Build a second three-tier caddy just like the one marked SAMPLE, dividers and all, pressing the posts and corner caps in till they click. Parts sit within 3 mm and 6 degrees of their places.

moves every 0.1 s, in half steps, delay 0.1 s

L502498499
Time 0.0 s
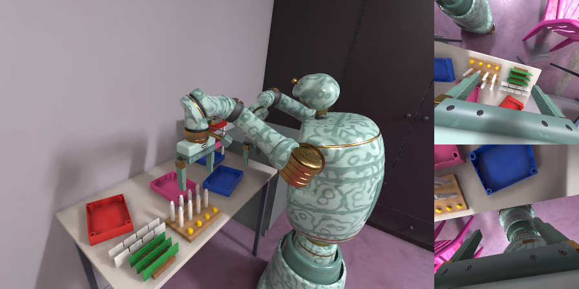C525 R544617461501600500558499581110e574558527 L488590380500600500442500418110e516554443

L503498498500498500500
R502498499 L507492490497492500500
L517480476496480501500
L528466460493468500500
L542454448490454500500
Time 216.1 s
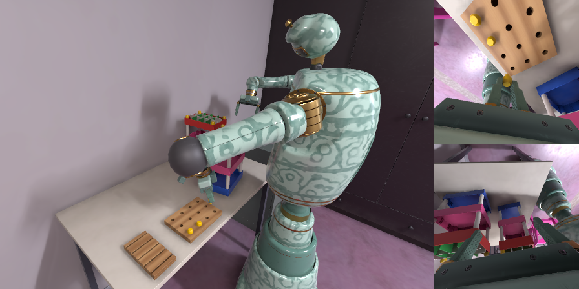C525 R545597559478586454590500457110e628542569 L501641423528596504489499599019e485558356

L529402543499494498500
L526404547499494498500
L526406550500494497500
L527408552500494497500
L525412556500494497500
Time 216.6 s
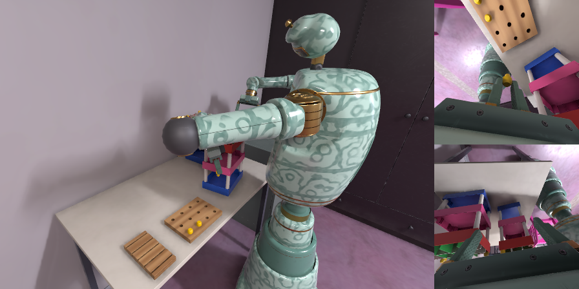C525 R545597559479586454590500457110e628542569 L508615435528596506483499599019e481547363

L525414559500494500500
L526418565500494500500
L530426572500494497500
L535438580500494497500
L540452587502494499500
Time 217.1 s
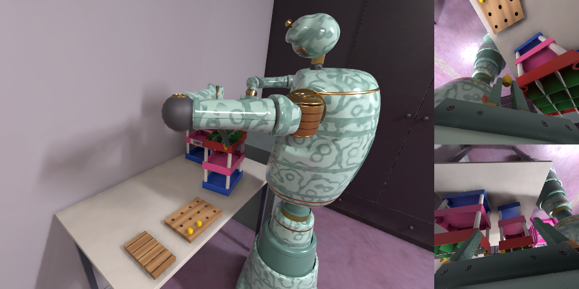C525 R545597559479586455590500457110e628542569 L515592452529596507477500597019e478539379

L543466592500494500500
L544478596502494499500
L544492596503492500500
L547502597503492500500
L549508596503494500500
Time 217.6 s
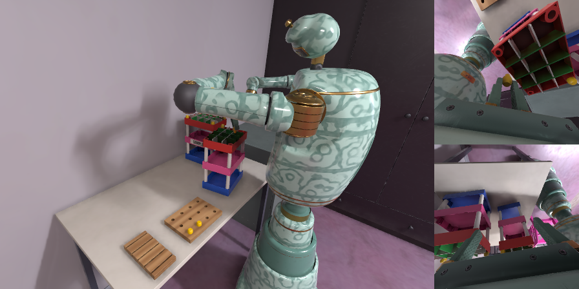C525 R545597559479586455590500457110e628542569 L526584477529595508472500596019e481535407

L546514592503494500500
L542518586502494499500
L535520576502496499500
L526526553
L517532527503498500500
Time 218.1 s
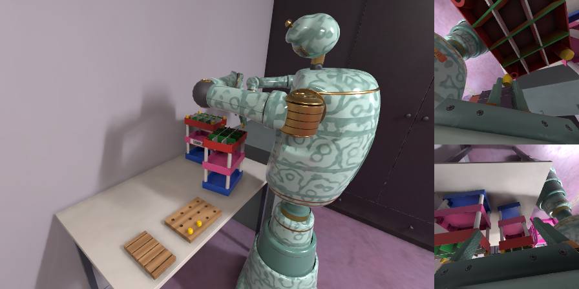C525 R545597559479586455590500457110e628542569 L538587501529595509467501594019e493537430

L507522510
hold
hold
hold
hold
L501502502498500501500
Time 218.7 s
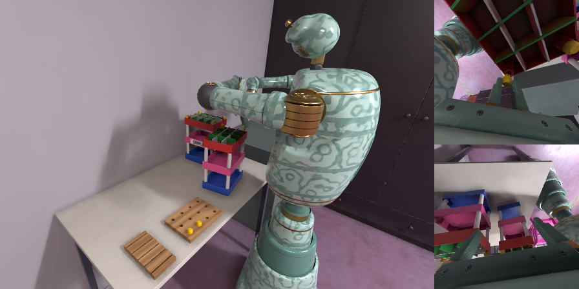C525 R545597559478586454590500457110e628542568 L540592505529595511466499594019e495540433

L501506504500500503500
L502508503500500503500
L501510502
L500512500
L499512498
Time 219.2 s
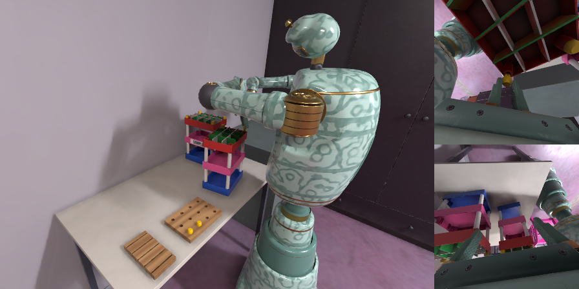C525 R545597559478586454590500457110e628542569 L541594506527596510466500594019e496540434

L499510498
L502510499
L502510499
L500510497
L499510498
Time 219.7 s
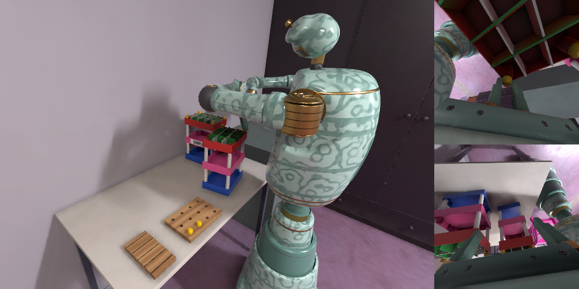C525 R545597559478586454590500457110e628542569 L541597506527596510466500594019e496542434

L500510500
L502512499
hold
hold
L500500500
hold
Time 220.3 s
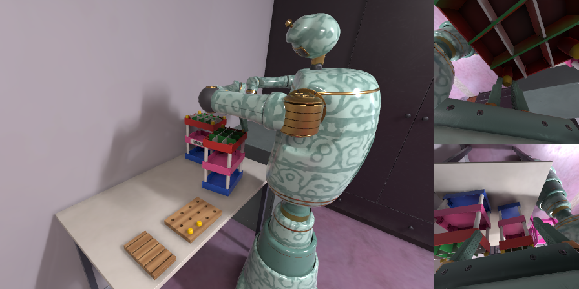C525 R545597559478586454590500457110e628542569 L541598506527596510466499594019e496543434

hold
hold
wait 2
L500500497500500500517
hold
hold
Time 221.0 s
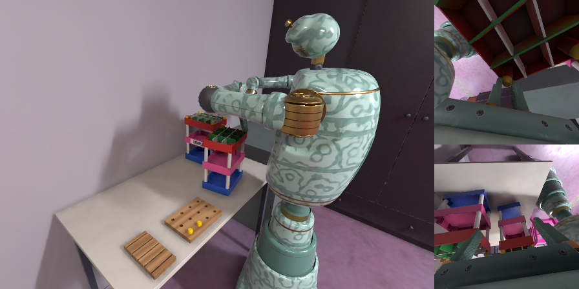C525 R545597559478586454590500457110e628542569 L541598506527596510466500594021e496543434

hold
L500490500
L498474501
L494464492
L485464479
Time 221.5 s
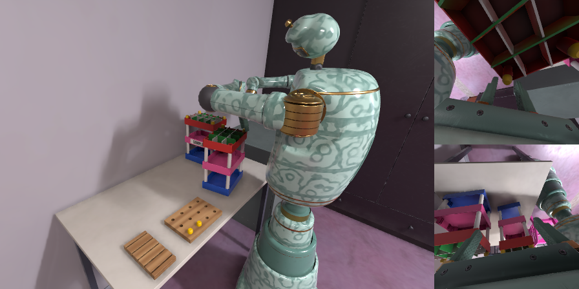C525 R545597559478586454590500457110e628542569 L540596506527596510466500594036e496541434

L474470457
L465476434
L456478418
L451478410
L451484407
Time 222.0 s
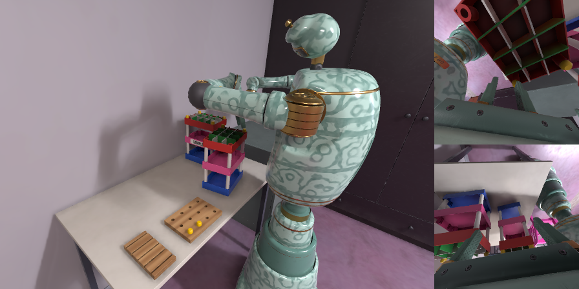C525 R545597559478586454590500457110e628542569 L533588492527596511466499594036e487537421

L453492406
L453500406
L450506406
L447516408
L446528411
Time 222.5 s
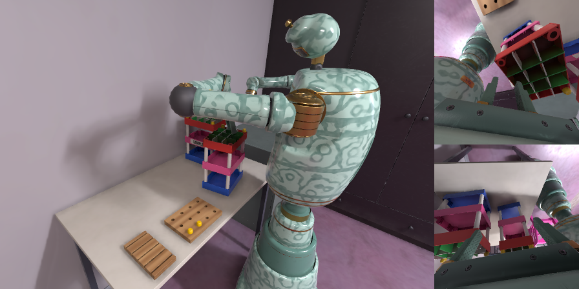C525 R545597559478586454590500457110e628542568 L519586467527596511466499594036e478536394

L444538415
L444548417
L450560423
L456570428
L460574433
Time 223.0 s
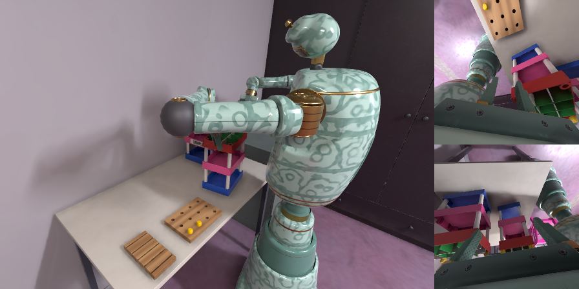C525 R545597559478586454590500457110e628542568 L505598445528596511466499594036e480541368

L462576436
L467580440
L471584442
L477588443
L480590445
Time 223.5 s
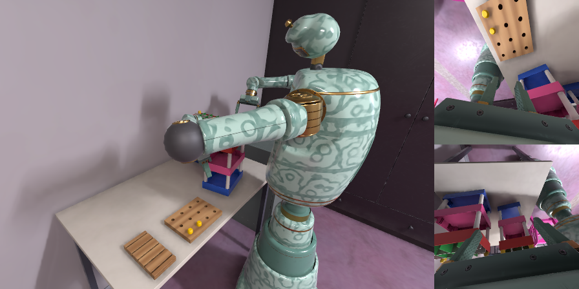C525 R545597559478586454590500457110e628542568 L495619428528596510466500594036e485549353

L483592446
L486592449
L490586455500500500500
L494578460e509522496
L496564466
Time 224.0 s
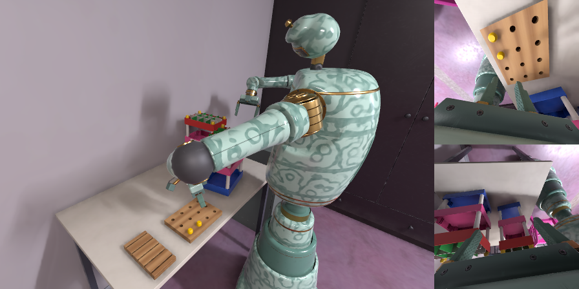C525 R545597559478586454590500457110e628542568 L491644414528595510466500594036e490558347

L496546473
L499528481
hold
L502502499
hold
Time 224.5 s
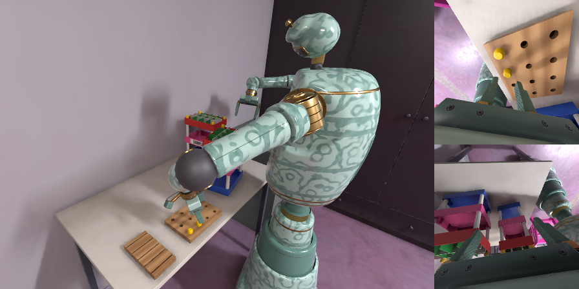C525 R545597559479586454590500457110e628542569 L490656408528595510466500594036e491561346

hold
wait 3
L501498502
hold
hold
hold
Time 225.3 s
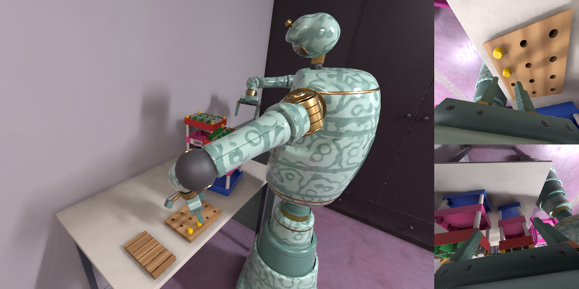C525 R545597559478586454590500457110e628542569 L490655408528596510466500594036e491561347

L499514498
L499530498
L502532499
L502526499
L502514499
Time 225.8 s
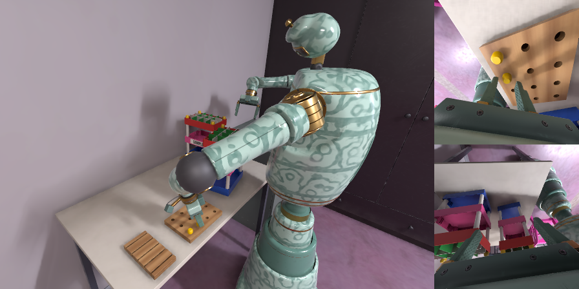C525 R545597559479586454590500457110e628542569 L490661408528595510466500594036e491564348

L502504499
hold
L500500500498500501464
hold
hold
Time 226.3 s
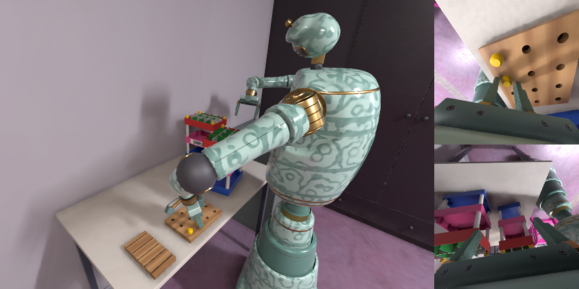C525 R545597559478586454590500457110e628542569 L490662408527596509466500594019e491565349

hold
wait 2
L499482498
L500466500
L501456509
L502450523500502500500
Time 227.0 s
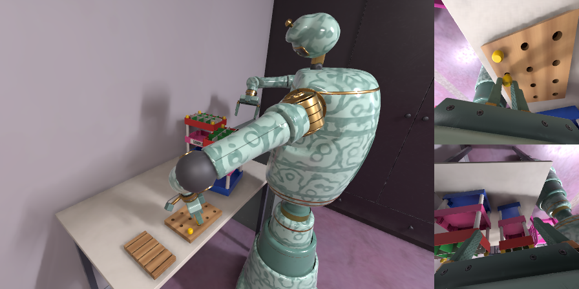C525 R545597559478586454590500457110e628542568 L490658408527596509466500594020e491563348

L500436542502504499500
L498424556502506499500
L495420562500508500500
L495422565500508500500
L496422570500508500500
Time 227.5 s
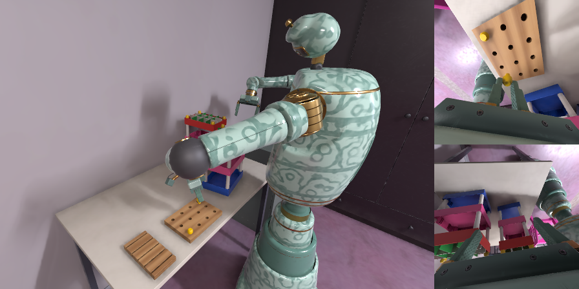C525 R545597559479586454590500457110e628542569 L489639421527596509471499596020e487557351

L497422568499510498500e472466554
L497420568500510500500e475464557
L497420571500510500500e479464560
L500424572502508499500e482468564
L501428573502508499500
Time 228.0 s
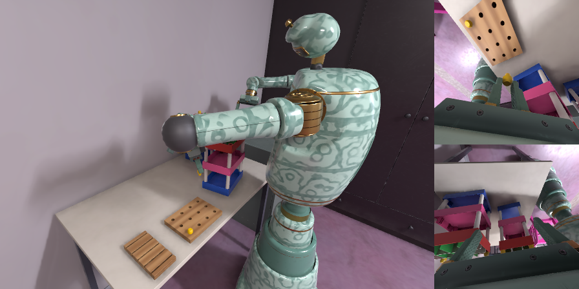C525 R545597559478586455590500457110e628542569 L488617440528596506480500598020e481548366

L502430575500510500500
L503430576500510500500
L505432580500508500500
L509434582501508502500
L515446580501506502500
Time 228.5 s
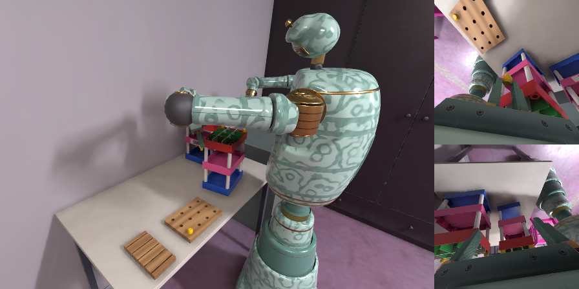C525 R545597559479586455590500457110e628542569 L489599461529596503488500599020e478539386

L516462574500506500500
L513482557502504499500
L511496539
L506502518
hold
